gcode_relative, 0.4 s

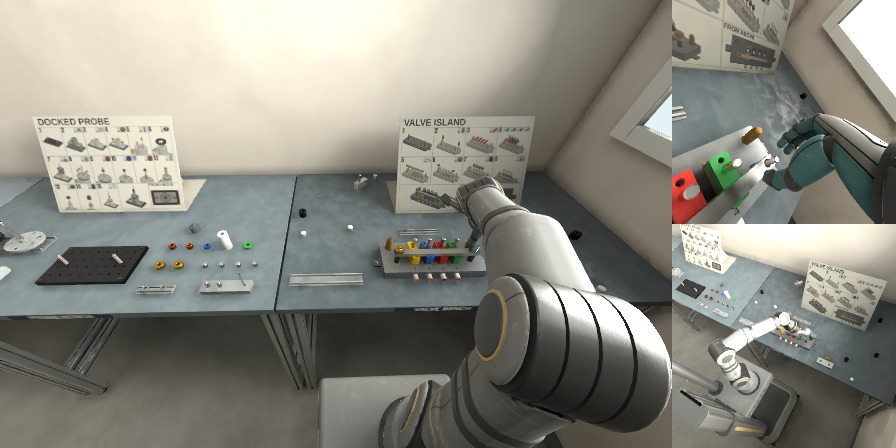R 413 -216 88, 0 -1 -100, 30 -96 1, 34, tips 13 16 104, 18 63 105, 3 63 105. Base. Camera 21 156 551, 72 -2 -69, -3 -100 0

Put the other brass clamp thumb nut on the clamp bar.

G91 G1 X0.3 Y-5.8 Z9.4 A0.0 B-0.1 C-1.0 S33.9
